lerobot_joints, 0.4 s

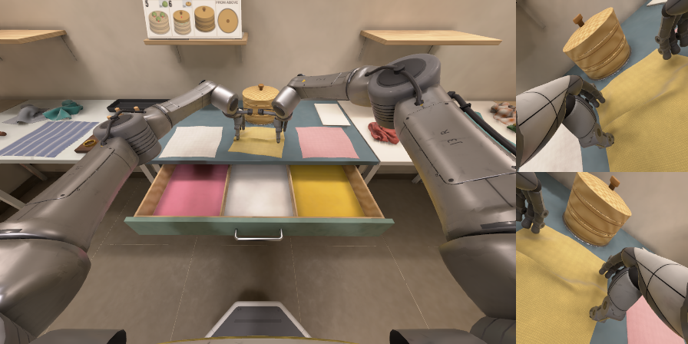R joints 97 31 -110 51 -92 46 -120, 832 -96 840, 1 0 -100, 99 -16 1, 71, tips 12 7 133, 25 95 136, 7 95 135, -11 95 131. L joints 79 29 -63 44 -117 56 -152, 856 86 838, 1 0 -100, -99 10 -1, 65, tips 12 -10 134, 25 -92 135, 7 -91 135, -11 -92 132. Torso joints 607. Base. Head 0 46. Camera 138 0 1306, 69 0 -72, 0 -100 0
{"right_j1.pos": 97.5, "right_j2.pos": 30.6, "right_j3.pos": -110.0, "right_j4.pos": 51.5, "right_j5.pos": -91.9, "right_j6.pos": 46.0, "right_j7.pos": -120.4, "right_grip.pos": 69, "right_thumb_x.pos": 11.5, "right_thumb_y.pos": 7.3, "right_thumb_z.pos": 133.4, "right_index_x.pos": 25.0, "right_index_y.pos": 94.6, "right_index_z.pos": 135.5, "right_middle_x.pos": 6.6, "right_middle_y.pos": 94.9, "right_middle_z.pos": 135.5, "right_ring_x.pos": -11.3, "right_ring_y.pos": 95.2, "right_ring_z.pos": 131.2, "left_j1.pos": 78.6, "left_j2.pos": 28.9, "left_j3.pos": -62.9, "left_j4.pos": 43.6, "left_j5.pos": -116.9, "left_j6.pos": 55.6, "left_j7.pos": -152.4, "left_grip.pos": 63, "left_thumb_x.pos": 11.9, "left_thumb_y.pos": -10.0, "left_thumb_z.pos": 133.8, "left_index_x.pos": 25.3, "left_index_y.pos": -91.8, "left_index_z.pos": 134.9, "left_middle_x.pos": 6.6, "left_middle_y.pos": -91.3, "left_middle_z.pos": 135.2, "left_ring_x.pos": -11.4, "left_ring_y.pos": -92.0, "left_ring_z.pos": 131.6, "t1.pos": 607.1, "forward.pos": 0.0, "left.pos": 0.0, "turn_left.pos": 0.0, "pan.pos": 0.0, "tilt.pos": 45.9}

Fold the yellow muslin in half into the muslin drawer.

{"right_j1.pos": 96.1, "right_j2.pos": 29.6, "right_j3.pos": -110.5, "right_j4.pos": 50.7, "right_j5.pos": -92.9, "right_j6.pos": 44.8, "right_j7.pos": -119.4, "right_grip.pos": 69, "right_thumb_x.pos": 11.6, "right_thumb_y.pos": 7.3, "right_thumb_z.pos": 133.5, "right_index_x.pos": 25.2, "right_index_y.pos": 94.8, "right_index_z.pos": 134.8, "right_middle_x.pos": 6.4, "right_middle_y.pos": 95.0, "right_middle_z.pos": 135.1, "right_ring_x.pos": -11.3, "right_ring_y.pos": 95.2, "right_ring_z.pos": 131.0, "left_j1.pos": 77.3, "left_j2.pos": 28.3, "left_j3.pos": -63.3, "left_j4.pos": 42.9, "left_j5.pos": -117.3, "left_j6.pos": 53.5, "left_j7.pos": -152.9, "left_grip.pos": 63, "left_thumb_x.pos": 11.7, "left_thumb_y.pos": -9.7, "left_thumb_z.pos": 133.6, "left_index_x.pos": 25.3, "left_index_y.pos": -91.8, "left_index_z.pos": 134.8, "left_middle_x.pos": 7.2, "left_middle_y.pos": -91.6, "left_middle_z.pos": 135.4, "left_ring_x.pos": -11.3, "left_ring_y.pos": -92.0, "left_ring_z.pos": 131.1, "t1.pos": 607.1, "forward.pos": -0.1, "left.pos": 0.0, "turn_left.pos": 0.0, "pan.pos": 0.0, "tilt.pos": 45.8}
